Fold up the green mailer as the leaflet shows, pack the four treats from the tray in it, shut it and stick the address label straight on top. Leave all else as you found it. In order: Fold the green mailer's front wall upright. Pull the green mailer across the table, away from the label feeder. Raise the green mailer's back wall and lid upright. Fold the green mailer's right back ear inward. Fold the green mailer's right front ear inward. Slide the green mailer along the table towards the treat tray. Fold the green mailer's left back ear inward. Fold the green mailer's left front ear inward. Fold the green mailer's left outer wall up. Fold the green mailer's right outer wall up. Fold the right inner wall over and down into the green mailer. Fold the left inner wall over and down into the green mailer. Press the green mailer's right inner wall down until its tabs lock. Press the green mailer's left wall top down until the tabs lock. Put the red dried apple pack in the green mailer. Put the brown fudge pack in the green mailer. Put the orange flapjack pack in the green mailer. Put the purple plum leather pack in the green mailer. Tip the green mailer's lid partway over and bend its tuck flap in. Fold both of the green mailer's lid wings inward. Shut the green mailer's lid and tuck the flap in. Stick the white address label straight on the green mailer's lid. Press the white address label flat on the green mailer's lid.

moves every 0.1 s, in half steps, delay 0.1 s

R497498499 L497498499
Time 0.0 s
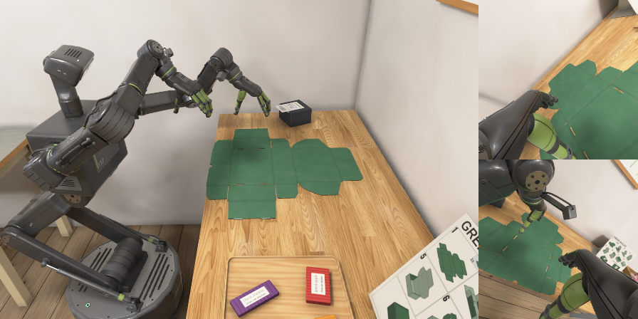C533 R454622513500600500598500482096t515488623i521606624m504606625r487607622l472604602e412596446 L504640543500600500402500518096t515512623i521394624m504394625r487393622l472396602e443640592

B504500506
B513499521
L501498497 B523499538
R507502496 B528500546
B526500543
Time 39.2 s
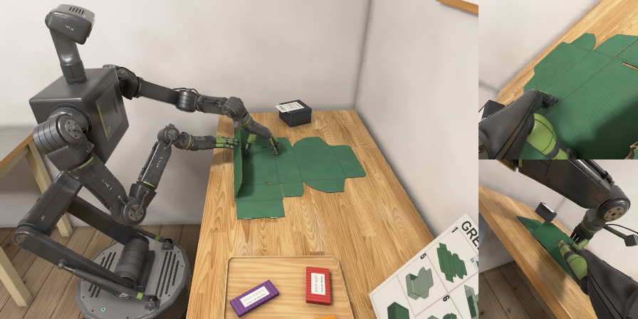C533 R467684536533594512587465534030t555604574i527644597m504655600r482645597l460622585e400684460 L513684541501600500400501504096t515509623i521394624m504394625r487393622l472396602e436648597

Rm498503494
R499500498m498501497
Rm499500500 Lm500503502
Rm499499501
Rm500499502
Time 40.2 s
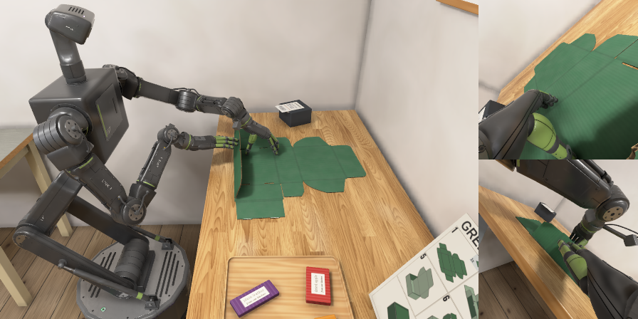C533 R467684536533594512587465534031t555604574i527644597m503656597r482645597l460622585e400684460 L513684541502600500400502504096t515512623i521394624m504395626r487393622l472396602e436648597

R493500497m500497504 Lm500502500
R483498497m500497503
R472498497
R464500497m500498503 Lm500501501
R462502497m500498503
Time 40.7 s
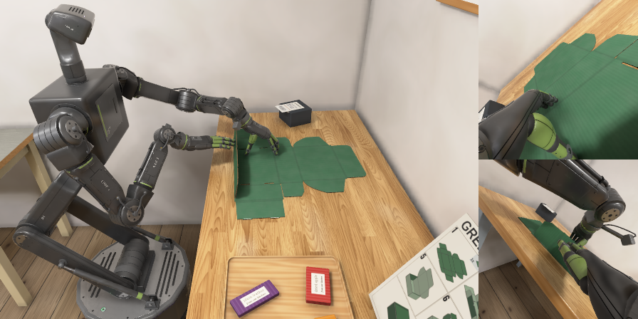C533 R462684535533594512587465534030t555604574i527644597m504655600r482645597l460622585e398684460 L513684541501600500400501504096t516513623i521394624m504394625r487393622l472396602e435649597

R460506498
R464508497m500497504
R474508498m500499501
R486506500
R494500499m500501499
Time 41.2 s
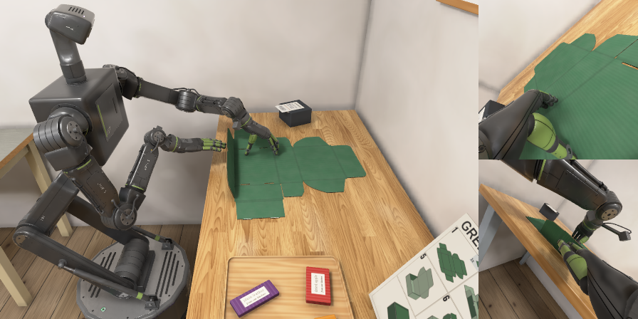C533 R454686535532594512588465534029t555604574i527644597m504652603r482645597l460622585e392687459 L513684541502600500400502504096t516512623i521394624m504394625r487393622l472396602e435649597

R499498498 Lm500501500
hold
hold
R504496499 Lm500500501
R513492498
R523490499
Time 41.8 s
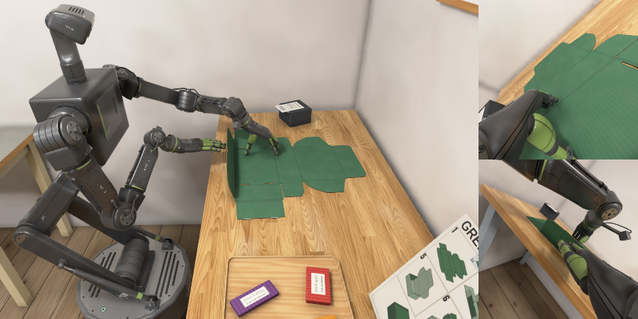C533 R454686535532594512588466534030t555604574i527644597m504654602r482645597l460622585e392687459 L513684541501600500400501504096t515512623i521394624m504394625r487393622l472396602e435649597

R532492500
R536494500m500501499e528490503
R538496499
R538500499m500501498
R536504500m499499500
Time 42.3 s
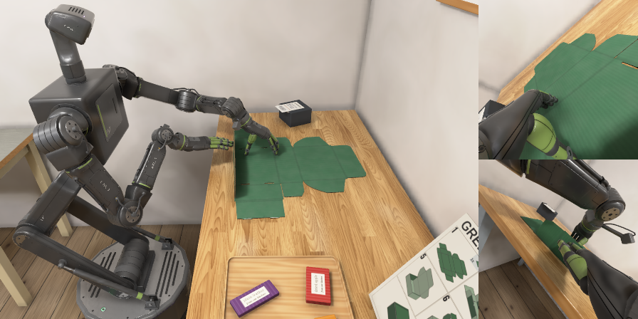C533 R462684535532594512588466534030t555604574i527644597m505654602r482645597l460622585e398685460 L513684541502600500400502504096t515513623i521394624m504394625r487393622l472396602e435649597

R531506499m499500499
R522506500m499501499 Lm500501500
R513506498m498500499
Rm498501499 Lm500503500
R501500497 Lm500504501
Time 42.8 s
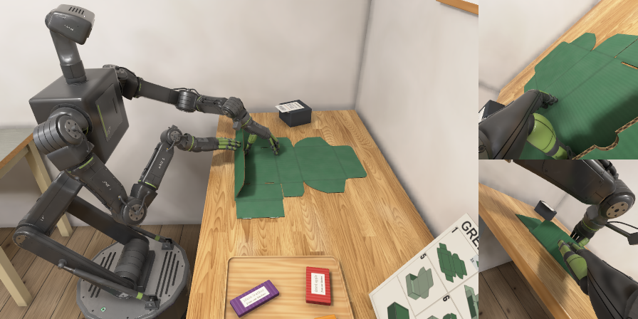C533 R469686536533594512587465534029t555604574i527644597m505653602r482645597l460622585e401683460 L513684541501600500400501504096t515512623i521394624m504391625r487393622l472396602e436649597

Rm498500500
Rm498501500 Lm500505501
R493496497m497501499 Lm500506501
R483492497m497502498
R470490498m497502497
R460488498m497501498 Lm500506502
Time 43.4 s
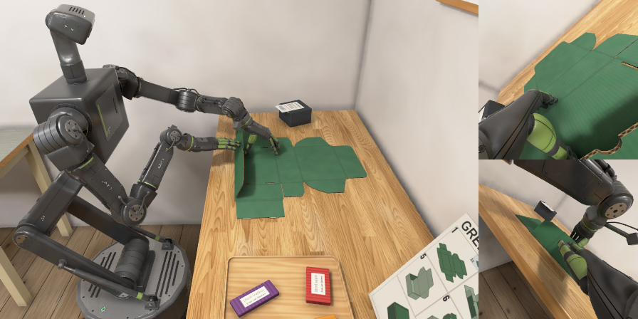C533 R468685535533594512587465534030t555604574i527644597m505653602r482645597l460622585e400684460 L514684541501600500400501504096t515512623i521394624m504392624r487393622l472396602e436649597

R453490495 Lt500499500m500507502
R454496492m498500500
R456498488m499500501e481508486
R457500486m501500501 Lm500508502
R462498487m502499501 Lt500501500
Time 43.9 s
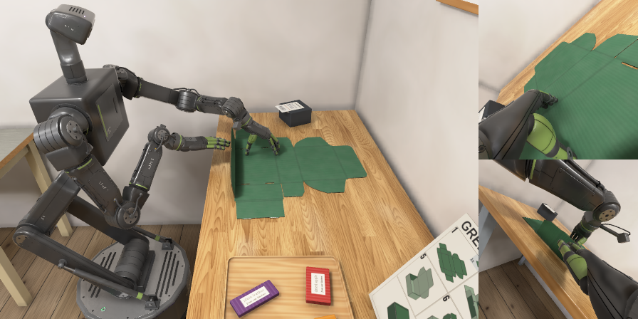C533 R457684534532594512588465534030t555604574i527644597m502654601r482645597l460622585e394686459 L514684541501600500400501504096t515512623i521394624m504392625r487393622l472396602e436649597

R472500490
R483500492 Lm501508501
Lm501509501
hold
hold
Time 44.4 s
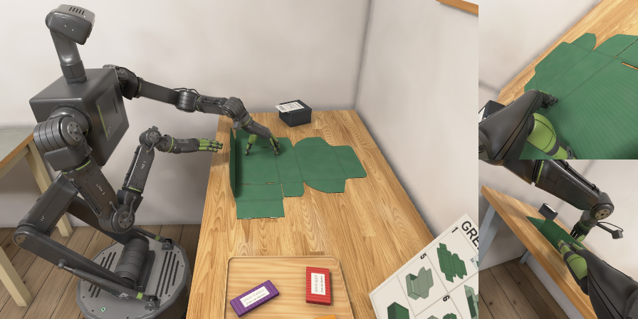C533 R451684532532594512588466534030t555604574i527644597m504653602r482645597l460622585e391687456 L514684541502600500400502504096t515513623i521394624m504394625r487393622l472396602e436649597

R499488484500496500500 L494502499
R500480464500494500500 L494500499
R503474443500492500500 L496498498m500507501
R504470430500488500500 L496496498m499505501
R506470426500486500500 L496494498m499503501
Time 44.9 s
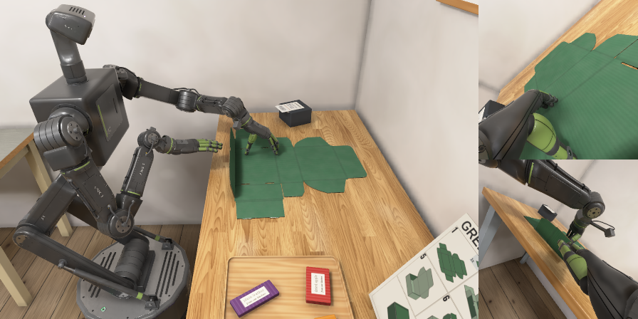C533 R451680523531594514586466538030t555604574i527644597m504653602r482645597l460622585e392687450 L513684541501600500400501504096t515513623i521394624m505398626r487393622l472396602e436648597

R509472427500486500500e513476419 L497494499m499501501
R510476426500484500500 L498492501m500497500
R513478426499482503500 Lm500495499
R518478426499480503500 L499494498m500495499
R522478425498478501500 L499496496
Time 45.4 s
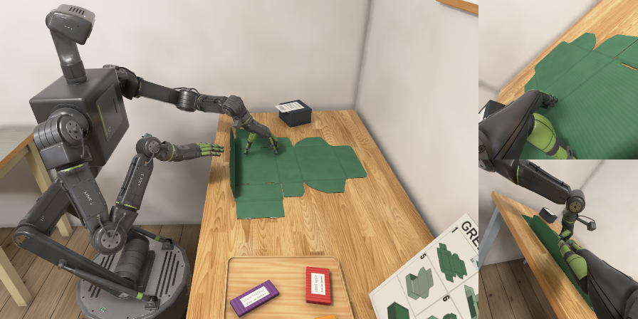C533 R455674504528594518579467551030t555604574i527644597m504653602r482645597l460622585e394680428 L513683541500600500400500504096t515513623i521394624m504396626r487393622l472396602e436648597

R528480426498478501500 L501496494
R529482428499478503500 L502496496
R531484428499478503500 L501498494
R533486430499478503500 L501498494
R534490432499478503500 L498498494
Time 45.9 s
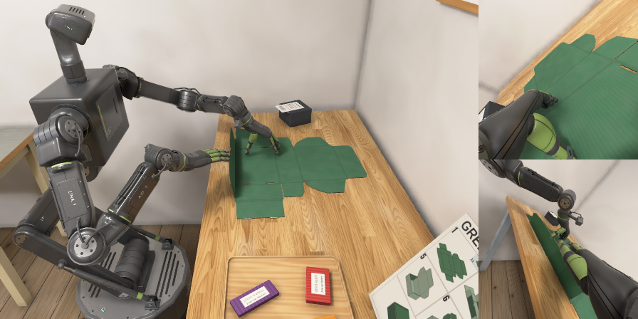C533 R463669484523595522567469567030t555604574i527644597m504653602r482645597l460622585e394664404 L514682540500600500400500504096t515513623i521394624m504394626r487393622l472396602e437648596

R536494432499478503500 L498498494
R540498434498478501500 L496498491
R544500437498478501500 L497498488
R549502436498476501500 L494498484
R551502437497476502500 L492498481
